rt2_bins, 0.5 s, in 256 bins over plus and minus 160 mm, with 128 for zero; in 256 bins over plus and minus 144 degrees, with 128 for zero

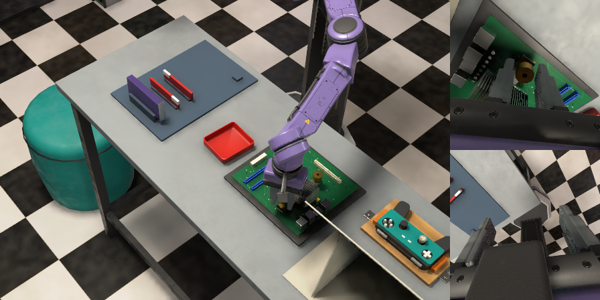R 544 -41 333, 0 0 -100, 0 -100 0, 94. L 358 770 68, 0 0 -100, 81 -58 0, 32. Base. Camera 733 1596 1325, -17 -62 -76, -96 27 0

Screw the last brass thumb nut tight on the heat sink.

0 128 128 128 128 128 128 0 129 128 128 128 128 178 169 128 128 128
